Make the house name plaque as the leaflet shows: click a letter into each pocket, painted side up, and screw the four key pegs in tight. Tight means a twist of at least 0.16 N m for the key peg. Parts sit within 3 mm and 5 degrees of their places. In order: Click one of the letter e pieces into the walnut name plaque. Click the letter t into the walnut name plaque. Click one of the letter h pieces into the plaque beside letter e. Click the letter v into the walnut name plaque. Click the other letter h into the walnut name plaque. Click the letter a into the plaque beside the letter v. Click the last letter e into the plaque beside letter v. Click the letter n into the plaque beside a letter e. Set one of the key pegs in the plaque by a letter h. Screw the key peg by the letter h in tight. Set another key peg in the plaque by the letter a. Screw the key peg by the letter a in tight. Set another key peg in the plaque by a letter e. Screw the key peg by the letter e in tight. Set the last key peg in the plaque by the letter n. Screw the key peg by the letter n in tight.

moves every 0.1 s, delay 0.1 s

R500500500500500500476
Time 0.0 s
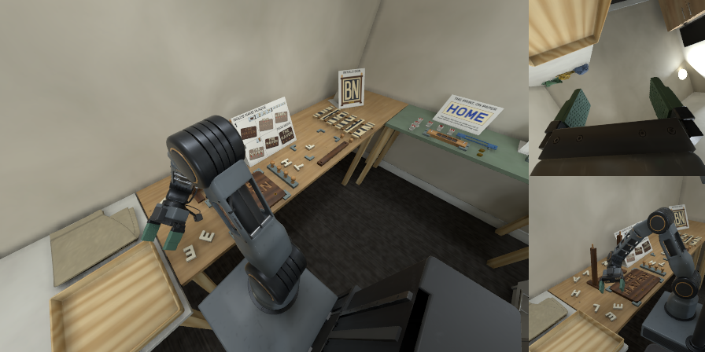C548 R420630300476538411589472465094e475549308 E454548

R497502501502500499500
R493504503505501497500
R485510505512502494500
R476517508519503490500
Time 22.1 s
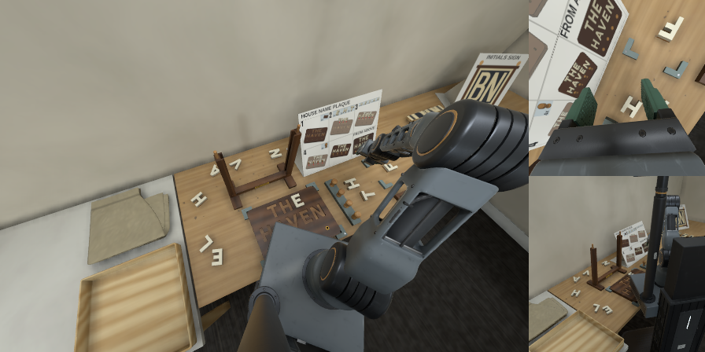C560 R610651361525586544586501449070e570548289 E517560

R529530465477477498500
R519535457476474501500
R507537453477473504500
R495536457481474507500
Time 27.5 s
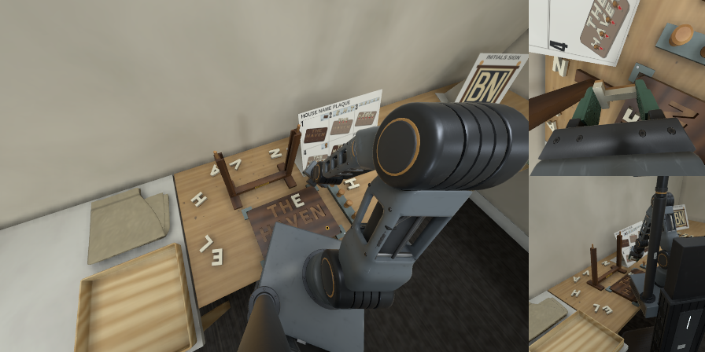C560 R542661342499588547573533440055e545540282 E517560

R455512473489513513500
R458514471487513510500
R461515470485513507500
R465515470484513505500
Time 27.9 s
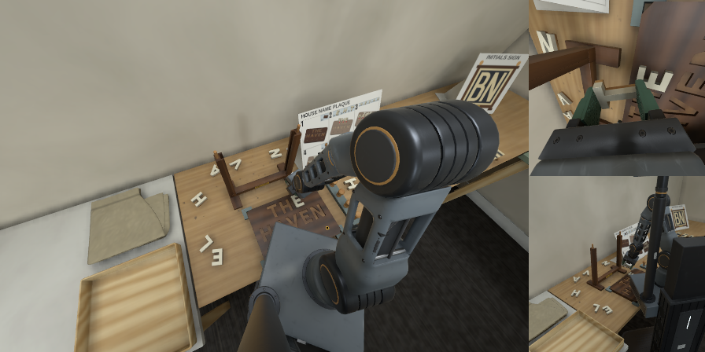C560 R524666330491594533554533422055e537541283 E517560

R469514472484512502500
R473513474485510499500
R477515475485506495500
R482516478486503494500
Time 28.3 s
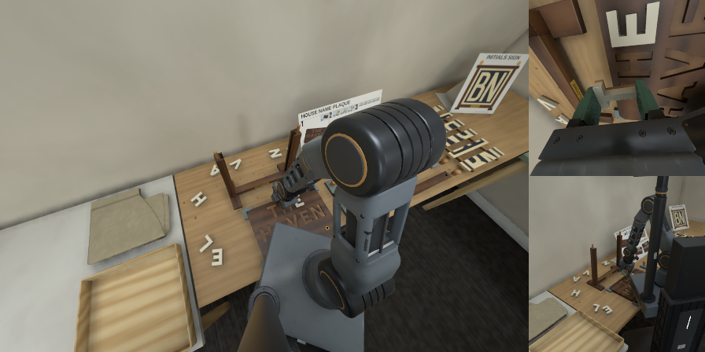C560 R512672319494599513539515409055e528545286 E517560

R490514485489501495500
R496509492494501497500
hold
R500501500499500500500
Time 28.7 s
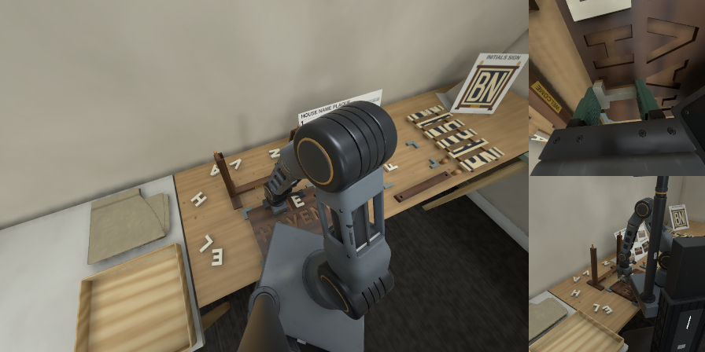C560 R508677313500600501538501407055e524548289 E517560

hold
R500500500
hold
R500500499
R499501499500500501500
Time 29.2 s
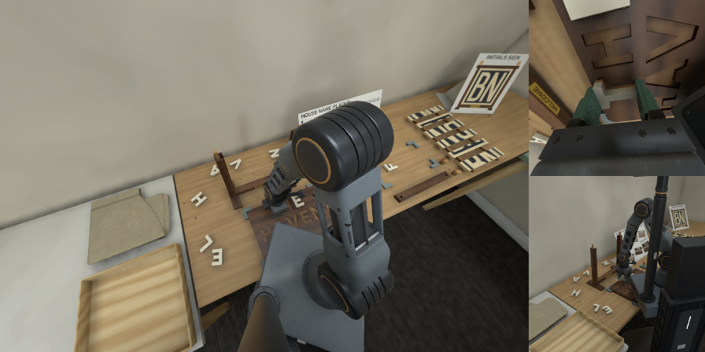C560 R508677313500600500538500407055e523548289 E517560

R499502498
R500504499
R500505500
R500505500
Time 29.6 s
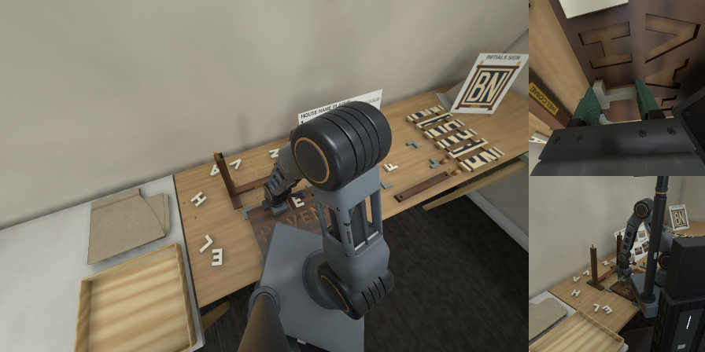C560 R508678313499600500538500407055e523548290 E517560

R500505500
R500505500
R500505500
R500505500
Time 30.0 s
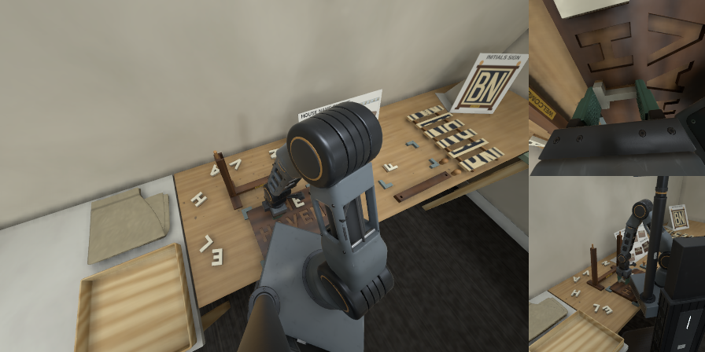C560 R508681313499600500538500407055e522550292 E517560

R500505500
R500504500
hold
R500501500
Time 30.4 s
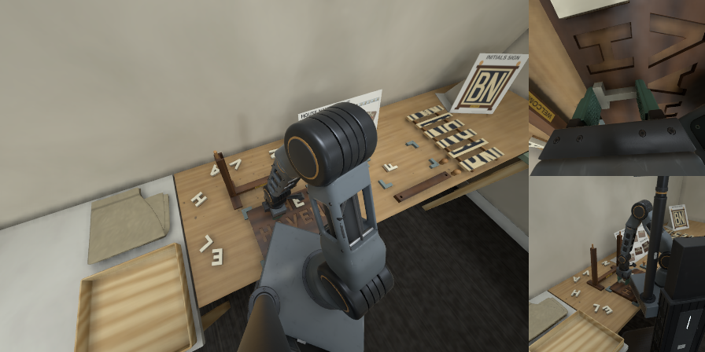C560 R508682313499600500538501407055e521551293 E517560

R500499500
hold
hold
R500500500
R500502500500499500514
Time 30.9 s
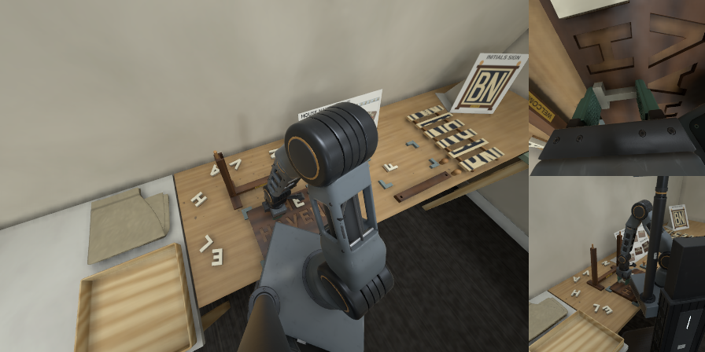C560 R508682313499600500538501407055e521551292 E517560

R500502500500499500508
hold
hold
R500499500
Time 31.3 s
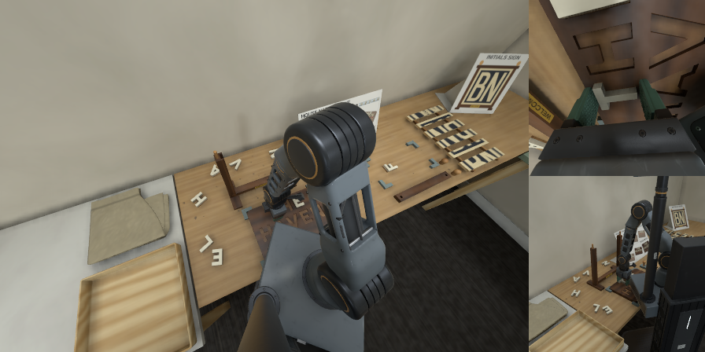C560 R508682313499600500539501408069e521551293 E517560

R500493500
R501488501
R503484507505497503500
R506482515511492506507
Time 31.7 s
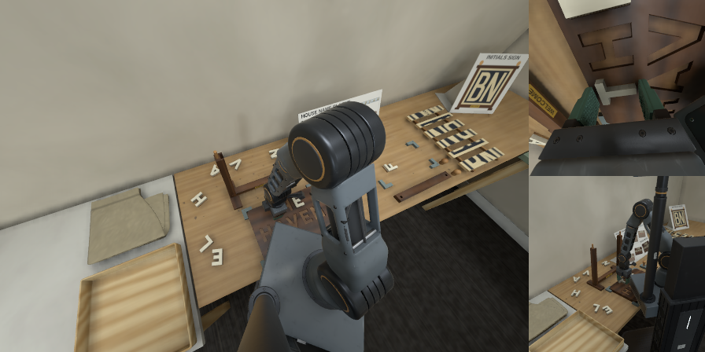C560 R508678314498600503540504409063e524548289 E517560

R512485523516489506500
R517489529518488504500
R522492531519487501500
R527493531519486498500
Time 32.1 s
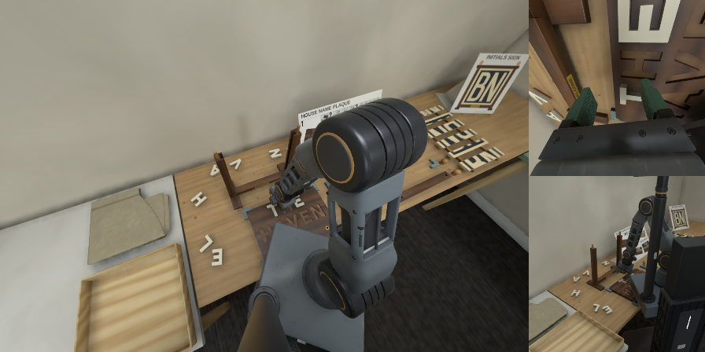C560 R515672325489596527555528421070e531545287 E517560

R537493532519485494500
R545492534519483489500
R552491532516482484500
R556491527512482481500
